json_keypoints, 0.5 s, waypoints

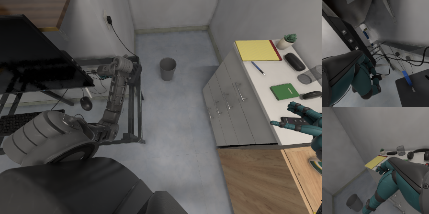R 604 -217 306, 18 83 -52, 98 -18 5, 96, tips 15 -12 123, 21 106 124, 4 106 125, -13 107 122. L 281 585 114, -13 29 -95, 59 -75 -31, 4, tips 17 -32 107, 19 -58 109, 6 -44 63, -10 -42 56. Camera 201 38 689, 27 25 -93, 68 -73 0
{"right": {"points": [582.2, -317.1, 368.8, 546.8, -206.4, 303.5, 660.7, -227.6, 308.9], "thumb": [14.9, -11.9, 123.1], "index": [21.1, 105.6, 124.2], "middle": [3.9, 106.2, 125.3], "ring": [-12.6, 106.7, 121.6]}, "left": {"points": [297.3, 550.7, 227.3, 288.2, 576.3, 109.8, 274.3, 594.1, 117.2], "thumb": [17.2, -32.3, 107.5], "index": [18.9, -57.6, 109.3], "middle": [6.4, -44.5, 62.8], "ring": [-10.0, -42.3, 55.8]}}

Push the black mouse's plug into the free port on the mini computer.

{"right": {"points": [582.1, -317.2, 368.8, 546.6, -206.5, 303.6, 660.6, -227.6, 308.9]}, "left": {"points": [381.0, 634.0, 253.4, 339.2, 604.1, 144.5, 327.4, 620.2, 146.5], "thumb": [18.6, -41.0, 103.2], "index": [20.3, -48.1, 104.0], "middle": [6.4, -44.5, 62.7]}}
